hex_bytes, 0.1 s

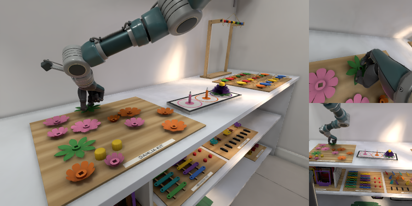R -262 234 578, -14 99 1, 5 0 100, 8, tips 17 30 106, 18 61 108, 6 44 66, -10 41 59, -21 41 53. Base. Camera 261, -1 35 94, 100 2 0

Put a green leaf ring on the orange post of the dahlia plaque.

7AC825781800800800F22800800800800800800800800800800800800800800800800800800
